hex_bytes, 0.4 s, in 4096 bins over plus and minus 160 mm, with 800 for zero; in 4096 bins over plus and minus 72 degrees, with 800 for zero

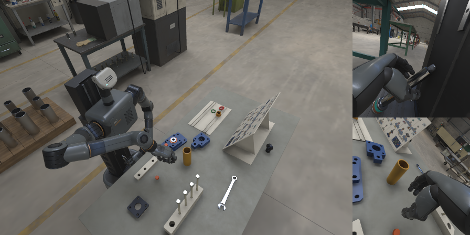R -107 922 607, 0 100 -1, 100 0 -10, 46, tips 17 15 124, 26 78 124, 6 78 125, -13 40 66. L -504 1452 951, -82 56 -6, 12 28 95, 43, tips 17 -17 124, 26 -76 125, 6 -77 125, -13 -41 67. Base. Camera 1839, -4 70 71, 100 6 0

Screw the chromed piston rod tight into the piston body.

800800800800800800846800800800800800800800800800800800800800800800800800800B6E7FD7A480A7EF88480080086E800800800800800800800
